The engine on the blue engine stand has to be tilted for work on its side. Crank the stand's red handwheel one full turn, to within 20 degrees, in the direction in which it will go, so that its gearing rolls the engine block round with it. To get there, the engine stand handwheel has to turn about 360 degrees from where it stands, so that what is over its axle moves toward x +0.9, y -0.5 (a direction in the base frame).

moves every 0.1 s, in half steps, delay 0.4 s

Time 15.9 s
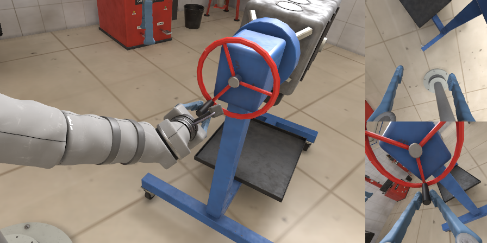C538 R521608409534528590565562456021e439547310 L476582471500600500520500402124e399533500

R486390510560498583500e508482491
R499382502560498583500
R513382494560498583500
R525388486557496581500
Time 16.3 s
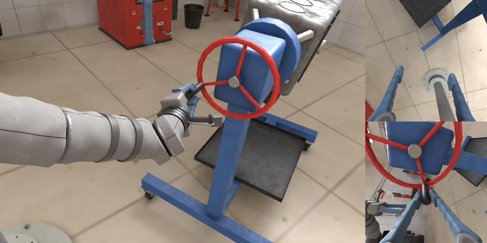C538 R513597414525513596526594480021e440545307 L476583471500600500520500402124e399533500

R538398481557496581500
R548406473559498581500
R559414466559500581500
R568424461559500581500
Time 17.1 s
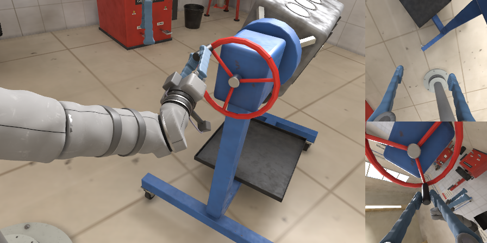C538 R517567411529476593437568538021e441542305 L476582471500600500520500402124e399533500

R596490443555506580500e495510518
R598506442555506580500e494512521
R596520443553508580500e494510521
R592536444553508580500e494512521
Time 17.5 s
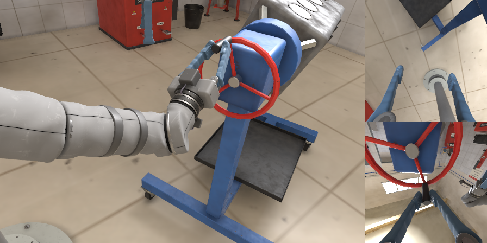C538 R528559404543464583416517551021e440544307 L475582471500600500520500402124e399533500

R587550447551508581500e493512519
R578564452551508581500e493512519
R571578456549508582500e493512519
R560590462549508582500e492512517
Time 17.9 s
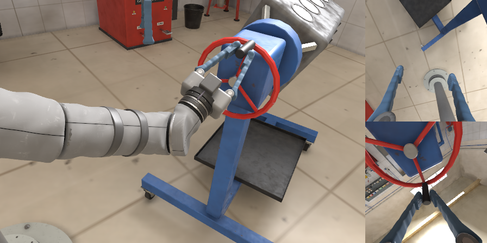C538 R540559397560463571421462548020e439545309 L475582471500600500520500402124e399533500

R549600467547508582500e492512517
R536608475545508583500e494512514
R524614483545506581500e492512515
R508620491543506581500e492514515
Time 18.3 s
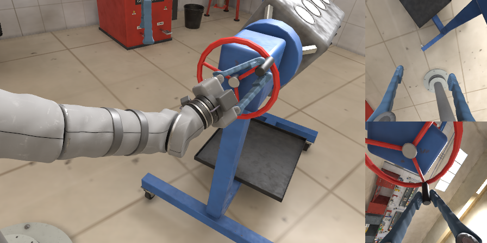C538 R551567390576474560450419530020e439547311 L475582470500600500520500402124e399533500

R496622499542504579500e492516515
R479624508540504578500e491516511
R465622516538502574500e491518511
R450616527535500571500e491520505
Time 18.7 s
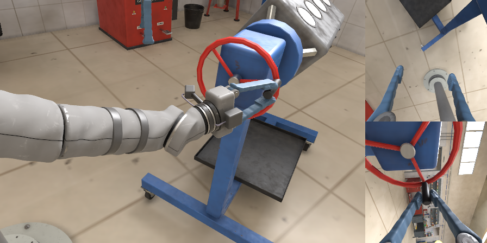C538 R557579386585495553492400502021e438548311 L475582470500600500520500402124e399533500

R435612536536498567500e489524499
R419604545536496565500e490524493
R408594554535496563500e492520488
R395578562534494559500e499506484
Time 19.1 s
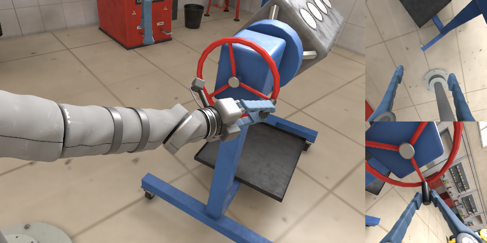C538 R557593386584517552534409475021e438548312 L475582470500600500520500402124e399533500

R390560566533494557500e505494480
R396540564532494551500e511482480
R402524562528494544500e511478482
R414510554520492534500e511478486
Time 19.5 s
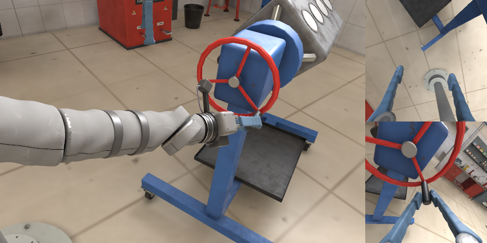C538 R551606390576534556562435455021e437550311 L476583471500600500520500402124e399533500

R428502546514492525500e509480489
R444498537e507486494
Re504492499
R464496525501492504500
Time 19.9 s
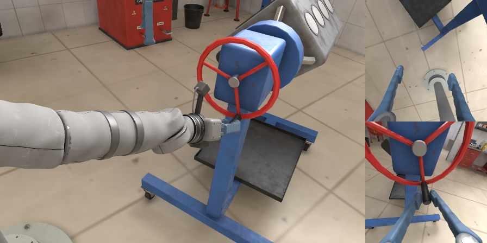C538 R540613396565542563576466444021e438549308 L476583471500600500520500402124e399533500

hold
R466496525
hold
R475502520500492500540
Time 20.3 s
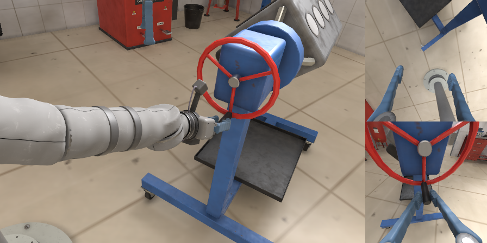C538 R535613399561544566579477442021e439546307 L476583471500600500520500402124e399533500

R490500507500492500540
R499500502500492500540
R503500497500494500540
R507506488500498500532
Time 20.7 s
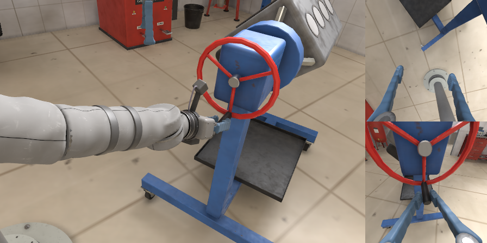C538 R535613399561545566579478442021e439546307 L476583471500600500520500402124e399533500

R497504488 L500500500
R484504475
R469502451 L500500500
R453502426
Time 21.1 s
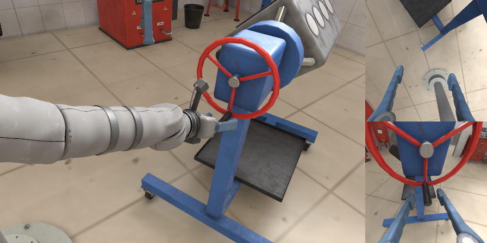C538 R535613400559544568581478445061e439547308 L475582471500600500520500402124e399533500

R443500411e499468377
R443500412e496466388
R450498423e494468408
R462500442501498502500e490482432
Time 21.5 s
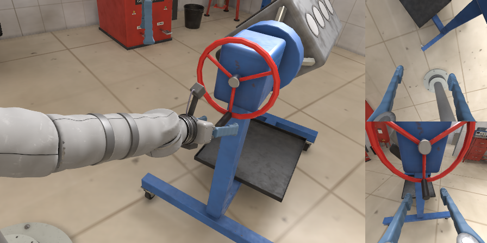C538 R532613394559544568580478445079e439547302 L475582471500600500520500402124e399533500

R479500471
hold
hold
hold
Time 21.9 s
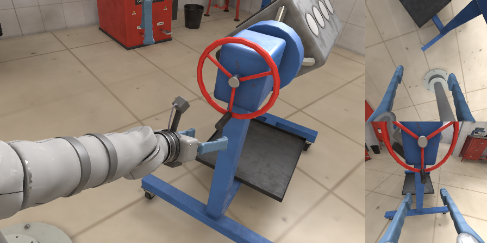C538 R523613381559544568580477445080e439542283 L475582471500600500520500402124e399533500

hold
hold
hold
hold
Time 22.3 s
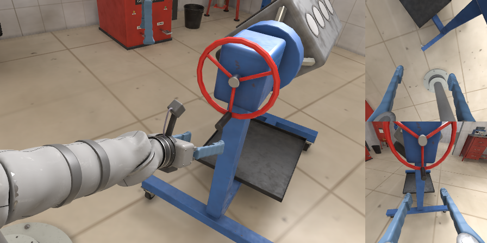C538 R522613378558545568581478445079e438541279 L475582471500600500520500402124e399533500

hold
hold
hold
hold
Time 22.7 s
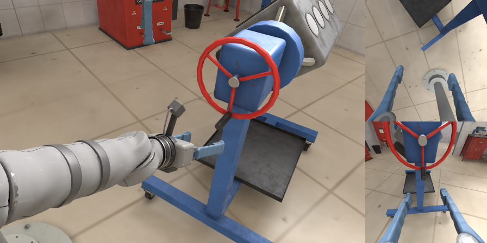C538 R522613378558545568581478445079e438541279 L475582471500600500520500402124e399533500

hold
hold
hold
hold
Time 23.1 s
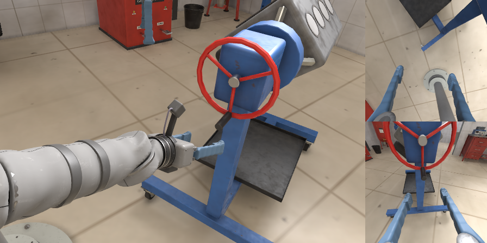C538 R522613378558545568581478445079e438541279 L475582471500600500520500402124e399533500

done
